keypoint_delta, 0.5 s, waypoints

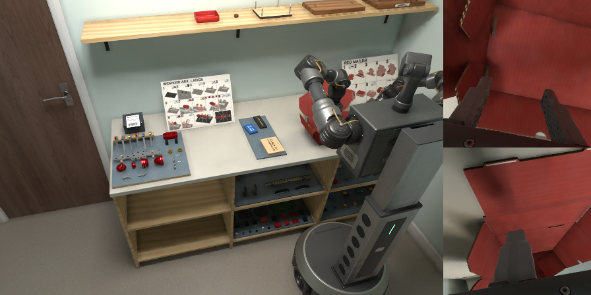R 874 1183 1612, -64 73 -25, 35 -1 -94, 0. L 606 1117 1489, -1 100 3, 97 0 24, 60. Base. Camera 2037, 0 66 75, 100 0 0

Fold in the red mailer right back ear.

R473520571501493477505493479 L509583507503500493503500493 B500500500
